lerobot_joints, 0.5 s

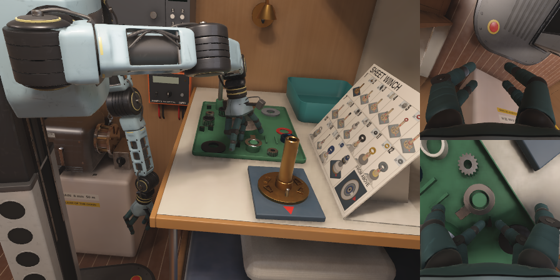R joints 90 -11 -113 60 -91 78 33, 501 58 916, 16 -20 -97, -77 -64 0, 112, tips 19 -80 124, 19 80 124, -19 17 131, -19 -17 131. L joints 17 6 -112 20 -99 25 -122, 159 202 463, -20 2 -98, -90 -40 18, 46, tips 19 31 131, 19 -31 131, -19 -31 131, -19 31 131. Torso joints 753. Base. Camera 228 -750 1358, 18 86 -47, 98 -18 5
{"right_j1.pos": 89.9, "right_j2.pos": -11.3, "right_j3.pos": -113.4, "right_j4.pos": 59.7, "right_j5.pos": -91.3, "right_j6.pos": 77.8, "right_j7.pos": 32.8, "right_grip.pos": 100, "right_thumb_x.pos": 18.6, "right_thumb_y.pos": -79.8, "right_thumb_z.pos": 124.2, "right_index_x.pos": 18.6, "right_index_y.pos": 79.5, "right_index_z.pos": 124.4, "right_middle_x.pos": -18.6, "right_middle_y.pos": 16.9, "right_middle_z.pos": 131.1, "right_ring_x.pos": -18.6, "right_ring_y.pos": -16.9, "right_ring_z.pos": 131.1, "left_j1.pos": 17.1, "left_j2.pos": 5.8, "left_j3.pos": -112.3, "left_j4.pos": 19.9, "left_j5.pos": -99.4, "left_j6.pos": 24.9, "left_j7.pos": -122.3, "left_grip.pos": 42, "left_thumb_x.pos": 18.6, "left_thumb_y.pos": 31.2, "left_thumb_z.pos": 131.3, "left_index_x.pos": 18.6, "left_index_y.pos": -31.3, "left_index_z.pos": 131.0, "left_middle_x.pos": -18.6, "left_middle_y.pos": -31.3, "left_middle_z.pos": 131.0, "left_ring_x.pos": -18.6, "left_ring_y.pos": 31.2, "left_ring_z.pos": 131.0, "t1.pos": 752.9, "forward.pos": 0.0, "left.pos": 0.0, "turn_left.pos": 0.0}

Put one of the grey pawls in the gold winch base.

{"right_j1.pos": 88.5, "right_j2.pos": -11.8, "right_j3.pos": -114.3, "right_j4.pos": 58.8, "right_j5.pos": -92.0, "right_j6.pos": 76.8, "right_j7.pos": 32.9, "right_grip.pos": 100, "right_thumb_x.pos": 18.6, "right_thumb_y.pos": -79.9, "right_thumb_z.pos": 124.1, "right_index_x.pos": 18.6, "right_index_y.pos": 79.8, "right_index_z.pos": 124.2, "right_middle_x.pos": -18.6, "right_middle_y.pos": 17.3, "right_middle_z.pos": 131.8, "right_ring_x.pos": -18.6, "right_ring_y.pos": -17.3, "right_ring_z.pos": 131.8, "left_j1.pos": 17.1, "left_j2.pos": 5.9, "left_j3.pos": -112.3, "left_j4.pos": 20.0, "left_j5.pos": -99.5, "left_j6.pos": 24.9, "left_j7.pos": -122.3, "left_grip.pos": 42, "left_thumb_x.pos": 18.6, "left_thumb_y.pos": 31.4, "left_thumb_z.pos": 131.3, "left_index_x.pos": 18.6, "left_index_y.pos": -30.9, "left_index_z.pos": 131.6, "left_middle_x.pos": -18.6, "left_middle_y.pos": -30.9, "left_middle_z.pos": 131.6, "left_ring_x.pos": -18.6, "left_ring_y.pos": 31.6, "left_ring_z.pos": 131.6, "t1.pos": 752.9, "forward.pos": 0.0, "left.pos": 0.0, "turn_left.pos": 0.0}
